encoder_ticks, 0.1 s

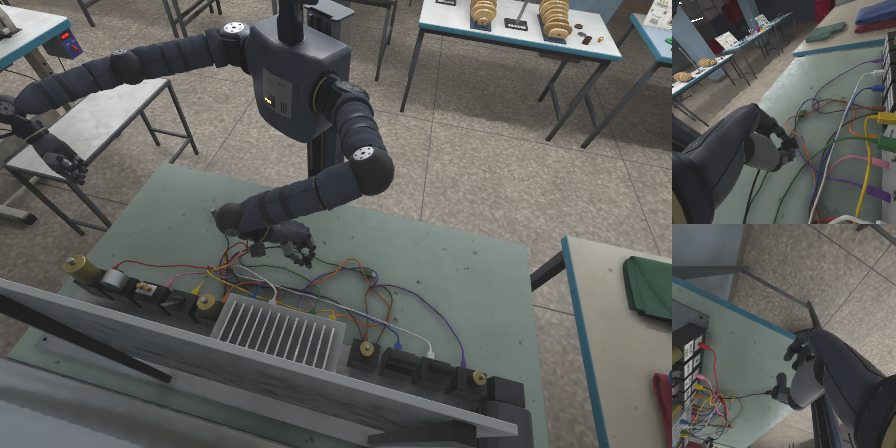R joints 86 29 -81 28 -65 99 -103, 656 -242 154, -24 91 -34, 9 -33 -94, 10, tips 18 29 107, 18 65 108, 6 43 74, -10 41 66, -22 40 59. L joints 113 48 -129 101 -74 115 31, 409 388 128, -2 36 -93, 93 -33 -15, 4, tips 16 -34 125, 16 -61 126, 7 -45 63, -10 -43 56, -22 -41 51. Torso joints 653. Base. Camera 684 677 862, -46 -34 -82, -65 76 5
3032,2375,1125,2372,1303,3170,882,10,18,29,107,18,65,108,6,43,74,-10,41,66,-22,40,59,3330,2591,579,3194,1205,3358,2398,4,16,-34,125,16,-61,126,7,-45,63,-10,-43,56,-22,-41,51,653,0,0,2048

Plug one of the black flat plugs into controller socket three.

3030,2376,1125,2375,1303,3169,882,11,17,28,106,18,66,108,6,44,74,-10,41,66,-22,40,59,3338,2583,568,3205,1156,3358,2336,0,16,-46,121,18,-48,122,7,-45,63,-10,-43,56,-22,-41,51,654,0,0,2048
